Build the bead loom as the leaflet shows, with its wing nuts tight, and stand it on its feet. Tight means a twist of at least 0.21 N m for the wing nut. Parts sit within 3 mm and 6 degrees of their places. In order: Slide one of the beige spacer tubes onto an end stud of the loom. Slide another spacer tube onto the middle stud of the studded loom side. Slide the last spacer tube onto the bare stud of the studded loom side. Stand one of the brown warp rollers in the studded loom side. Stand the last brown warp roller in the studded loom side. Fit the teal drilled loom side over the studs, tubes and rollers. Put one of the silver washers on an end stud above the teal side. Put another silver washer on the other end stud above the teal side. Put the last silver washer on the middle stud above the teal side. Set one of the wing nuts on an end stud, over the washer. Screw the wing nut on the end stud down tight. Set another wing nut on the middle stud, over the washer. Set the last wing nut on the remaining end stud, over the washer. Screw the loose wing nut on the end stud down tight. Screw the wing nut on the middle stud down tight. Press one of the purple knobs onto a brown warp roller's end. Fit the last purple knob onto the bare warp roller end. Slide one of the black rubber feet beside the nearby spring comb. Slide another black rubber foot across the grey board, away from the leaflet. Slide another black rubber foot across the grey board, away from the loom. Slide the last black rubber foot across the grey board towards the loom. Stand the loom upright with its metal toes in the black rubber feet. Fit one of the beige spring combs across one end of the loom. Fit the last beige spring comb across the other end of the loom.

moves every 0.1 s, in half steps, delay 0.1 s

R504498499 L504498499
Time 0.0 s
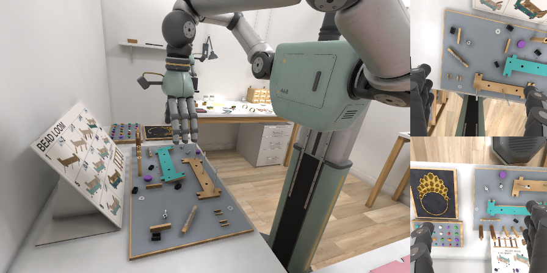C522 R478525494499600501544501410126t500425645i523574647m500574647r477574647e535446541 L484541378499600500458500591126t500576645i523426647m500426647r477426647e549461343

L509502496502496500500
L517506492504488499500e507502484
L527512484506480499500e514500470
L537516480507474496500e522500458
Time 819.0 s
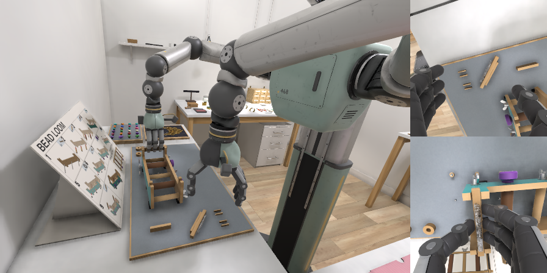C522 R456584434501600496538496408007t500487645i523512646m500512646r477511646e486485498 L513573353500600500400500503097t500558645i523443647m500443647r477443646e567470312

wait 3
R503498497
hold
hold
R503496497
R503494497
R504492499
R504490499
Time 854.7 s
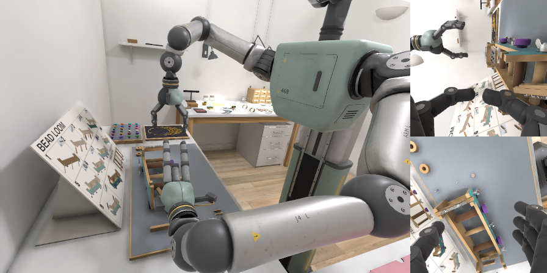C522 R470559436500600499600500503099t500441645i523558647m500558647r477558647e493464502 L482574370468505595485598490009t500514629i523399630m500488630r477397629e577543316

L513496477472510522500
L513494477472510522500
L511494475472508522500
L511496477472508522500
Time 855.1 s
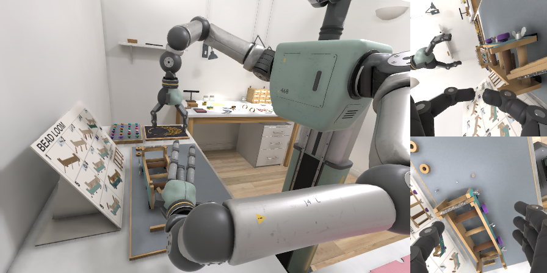C522 R470559436500600499600500503099t500441645i523558647m500558647r477558647e492464502 L484574365472517594469592474009t500514629i523399630m500488630r477397629e576537312

L511496477472510522500
L512498479472510522500
L510502481472508522500
L511508485472508522500
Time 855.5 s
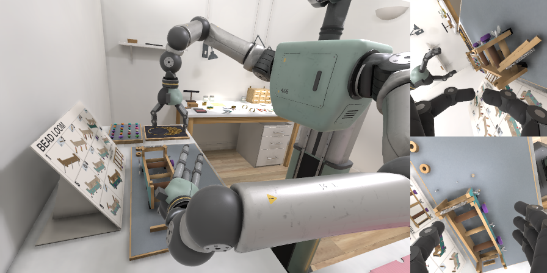C522 R470559436500600499600500503099t500441645i523558647m500558647r477558647e493464502 L486575360474534590450576457009t500514629i523399630m500488630r477397629e579530306

L510512488472508522500
L508512490472508522500
L510512490472510522500
L510510488472510522500
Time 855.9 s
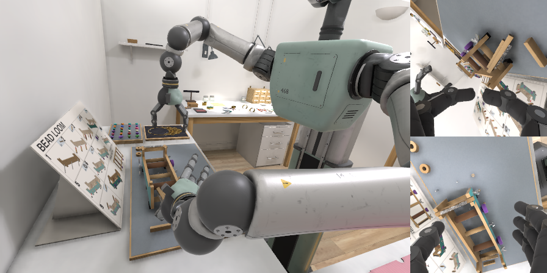C522 R470559436500600499600500503099t500441645i523558647m500558647r477558647e493464502 L487579357473548584436556447009t500514629i523399630m500488630r477397629e582527303

L508512488472508521500
L508512490474508520500
L508510490476508520500
L508510490478506519500
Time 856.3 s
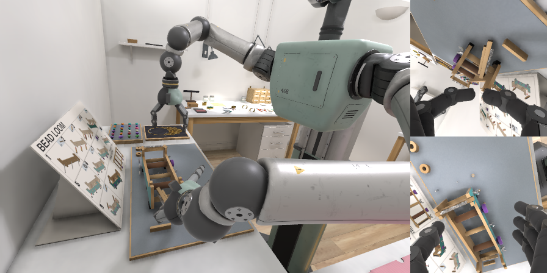C522 R470559436500600499600500503099t500441645i523558647m500558647r477558647e492464502 L488582354470559575425534443009t500514629i523399630m500488630r477397629e586525300

L505506495486504511500
L504500499
hold
hold
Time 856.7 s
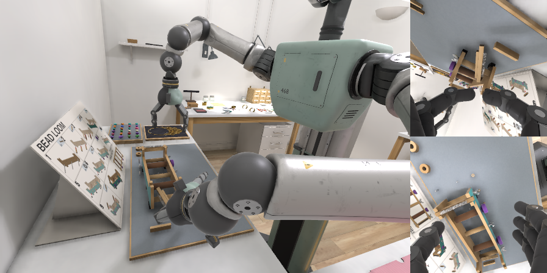C522 R470559435500600499600500503099t500441645i523558647m500558647r477558647e492464502 L489583353468562572423527442009t500514629i523399630m500488630r477397629e587524299

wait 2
Lt500502503m500497503
Lt500514512m500485512
Lt500536519m500462518
Lt500554514m500450513
Lm500454504
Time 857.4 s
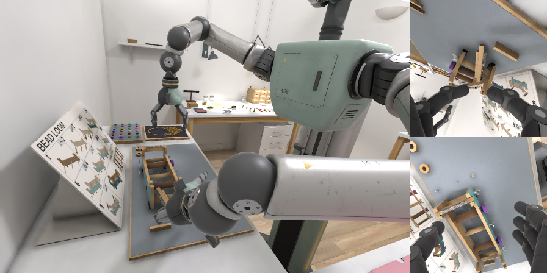C522 R470559435500600499600500503099t500441645i523558647m500558647r477558647e493464502 L489583353468562572423527442052t500534644i523399630m500464647r477397629e587524299

Lt500532498
Lm500487498
hold
Lt500502499
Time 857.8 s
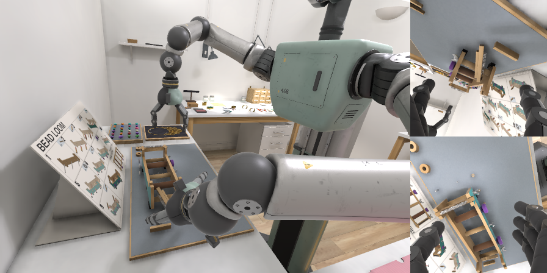C522 R470559435500600499600500503099t500441645i523558647m500558647r477558647e492464502 L489583353468562572423527442126t500573646i523399630m500427647r477397629e587524299

L501502504t500499499m500503500
L500506508t500495499m500507499
L498510511t500492499m500510499
L498510511t500490499m500510499
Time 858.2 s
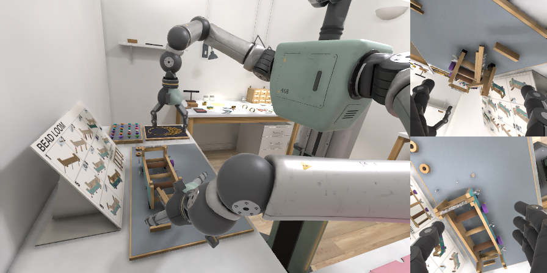C522 R470559435500600499600500503099t500441645i523558647m500558647r477558647e492464502 L489584353468562572423527442124t500571645i523399630m500430647r477397629e587525300

L498512511t500490500m500510500
L497512513t500492500m500510500
L497512513t500493500m500511500
L498512511t500494500m500512500
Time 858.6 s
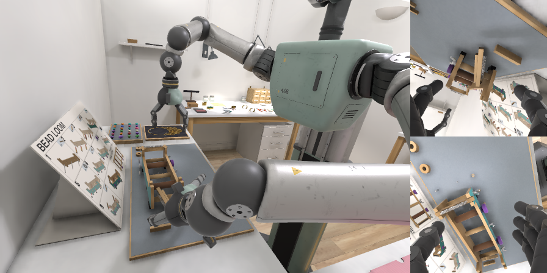C522 R470559435500600499600500503099t500441645i523558647m500558647r477558647e492464502 L487586356468562572423527442100t500560645i523399630m500443647r477397629e586526301

L498512511t500494500m500512500
L499512513t500493500m500512500
L497510513t500492500m500512500
L496510511t500491500m500512500
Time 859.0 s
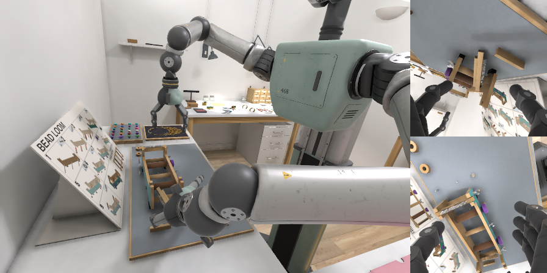C522 R470559435500600499600500503099t500441645i523558647m500558647r477558647e492464502 L487589358468562572423527442079t500554645i523399630m500457646r477397629e585528302

L498512511t500491500m500512500
L499510513t500491500m500512500
L497510513t500491500m500505500
L497510513t500491500m500505500
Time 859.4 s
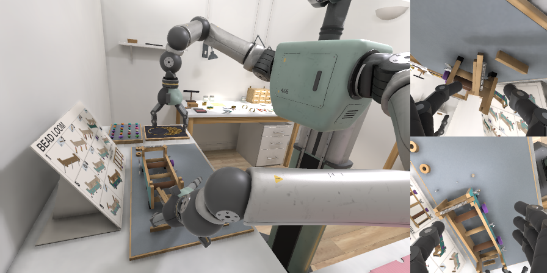C522 R470559436500600499600500503099t500441645i523558647m500558647r477558647e492464502 L485592361468562572423527442053t500543645i523399630m500472647r477397629e583530304

L497510513t500490499
L497508513t500489499
L497508513t500495500
L497508513t500495499i500500499m500509498r500502501
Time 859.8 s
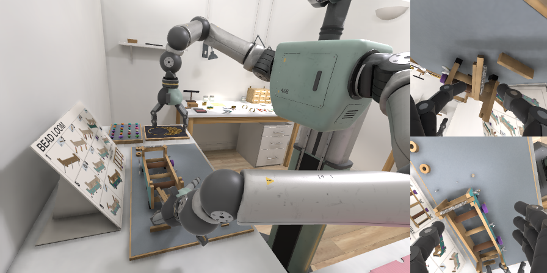C522 R470559436500600499600500503099t500441645i523558647m500558647r477558647e492464502 L484595363468562572423527442040t500533645i523399630m500475646r477397629e581531305

L498506511t500499500i500499499m500500501r500501500
Lt500496500m500499500r500499499
Lt500496501i500497497m500496501r500498499
Lt500498500m500499500
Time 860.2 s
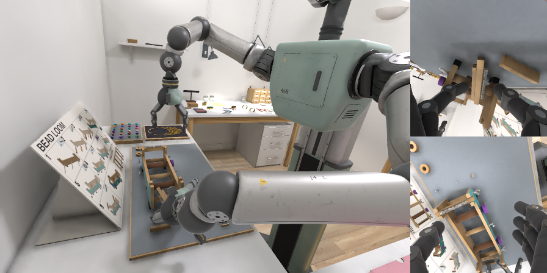C522 R470559436500600499600500503099t500441645i523558647m500558647r477558647e492464502 L483596365468562572423527442035t500530645i523400632m500478647r477398630e581532306

Lt500494499i500499499m500511497r500503503
Lt500498500i500496496m500499500r500501501
Li500496496
L503500503r500499499
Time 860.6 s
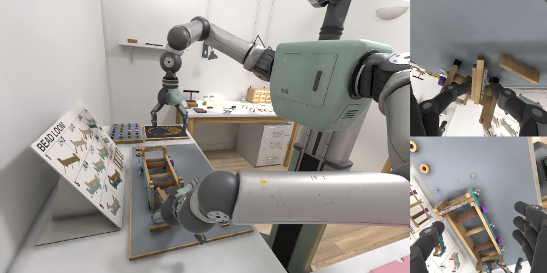C522 R470559436500600499600500503099t500441645i523558647m500558647r477558647e492464502 L483596365468562572423527442028t500526645i523401632m500480646r477398630e581532306

L501502506
L498504509
L496504511
L496506511
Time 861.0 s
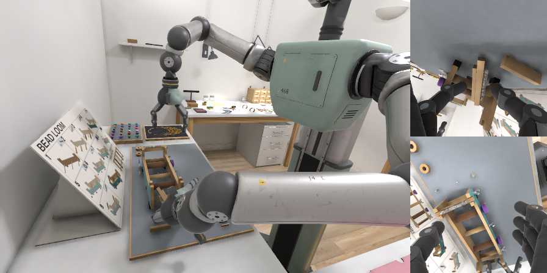C522 R470559436500600499600500503099t500441645i523558647m500558647r477558647e492464502 L483597366468562572423527442033t500526645i523401632m500476647r477399630e580533307

L496508511r500498498
L496508511
L496506511
L498504509
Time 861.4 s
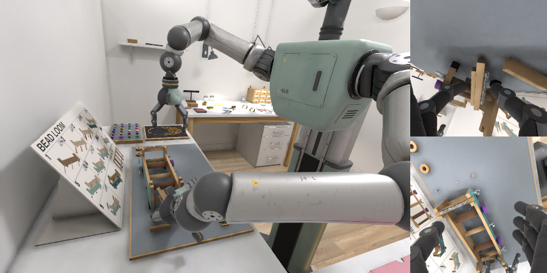C522 R470559436500600499600500503099t500441645i523558647m500558647r477558647e492464502 L482599368468562572423527442033t500526645i523401632m500476647r477399631e579533308

L501502506
L503500503
hold
hold
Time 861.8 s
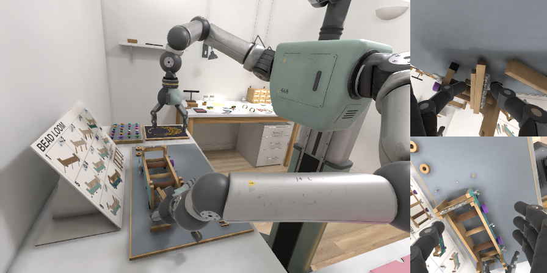C522 R470559436500600499600500503099t500441645i523558647m500558647r477558647e492464502 L481600369468562572423527442033t500526645i523401632m500476647r477399631e578534309

Lt500497500i500496497m500503500r500498498
Lt500495500m500505500
Lt500495500
Lt500495500m500505500r500498498
Lt500495500m500505500
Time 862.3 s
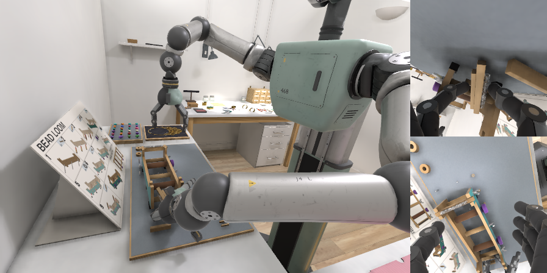C522 R470559436500600499600500503099t500441645i523558647m500558647r477558647e492464502 L481600369468562572423527442023t500521645i523398629m500480647r477400631e578534309

Lt500495500m500505500
Lt500499500m500501500
Lt500497499i500502502m500505498r500499499
Li500505504r500501501
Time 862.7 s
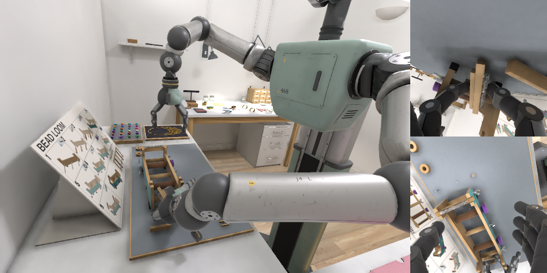C522 R470559436500600499600500503099t500441645i523558647m500558647r477558647e492464502 L481600369468562572423527442020t500519645i523397629m500482647r477400632e578534309

Lt500496499m500507498r500502502
Li500504504r500502502
Li500506504
Li500506504r500502501
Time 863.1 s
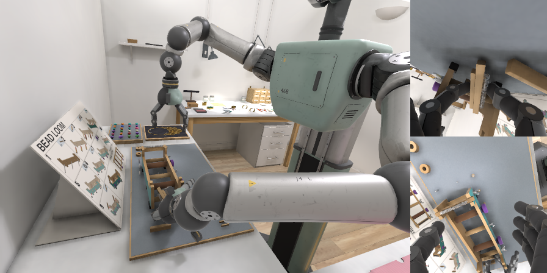C522 R470559436500600499600500503099t500441645i523558647m500558647r477558647e492464502 L481600369468562572423527442019t500519645i523403634m500483647r477403634e578534309

hold
L502492500500498500500
L505474497498494498500i500501501r500498498
L507460492497492497500i500501501
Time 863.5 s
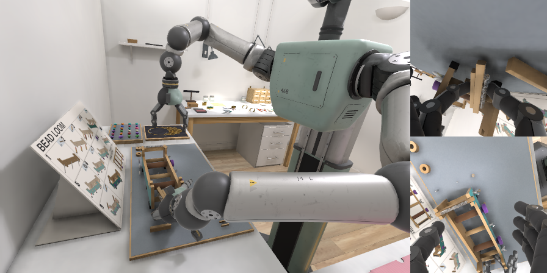C522 R470559436500600499600500503099t500441645i523558647m500558647r477558647e492464502 L482597369467563571424527441015t500518645i523408637m500485646r477408638e579533308

L506452490497490495500t500497499
L505454497494484493500t500497499
L503458503492476490500m500503499
L500462510491472486500
